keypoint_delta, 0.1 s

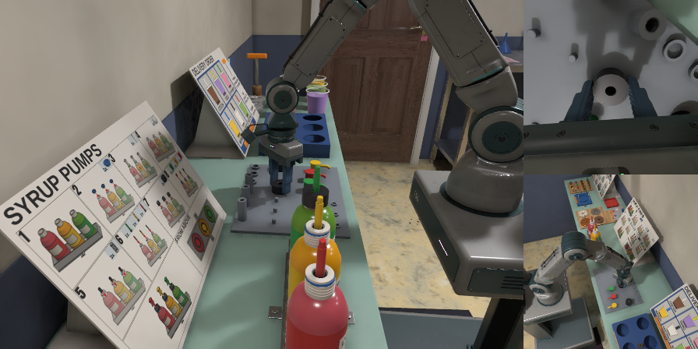R 44 438 817, 0 100 0, -56 0 83, 41. Camera 1265, 0 45 89, 100 0 0

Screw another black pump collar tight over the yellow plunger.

R500491500494500508504500491
